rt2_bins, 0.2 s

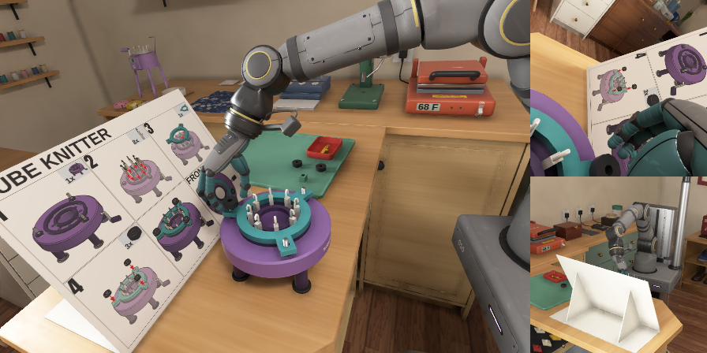R 596 51 132, -1 -2 -100, 77 64 -2, 36, tips 13 15 105, 18 63 106, 4 63 105. Base. Camera 419 448 425, 23 -82 -52, -97 -20 -11

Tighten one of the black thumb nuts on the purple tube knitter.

0 128 128 122 128 127 138 142 128 128 128 128 128 128 128 128 128 128 128 128
